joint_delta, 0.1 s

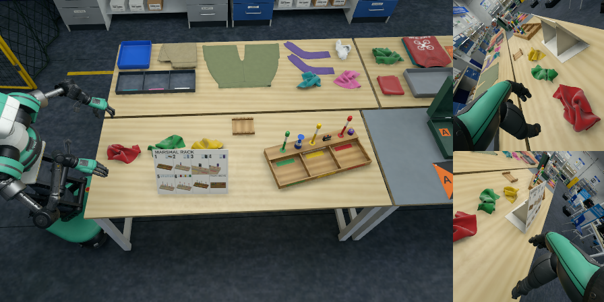R joints 50 37 -25 130 40 -114 45, 451 -168 256, 0 0 -100, 100 0 0, 96, tips 15 -12 123, 21 106 124, 4 106 125, -13 107 122, -28 104 102. L joints 62 50 -34 126 54 -104 49, 469 191 277, 0 0 -100, -100 0 0, 59, tips 15 -10 124, 24 -84 125, 6 -84 125, -10 -40 66, -22 -39 60. Torso joints 259. Base. Camera 1069 -1027 1725, 5 53 -84, 100 -9 0

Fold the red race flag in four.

L478510505486513551441499t500499500i500500500m500501500r500500499l500500500
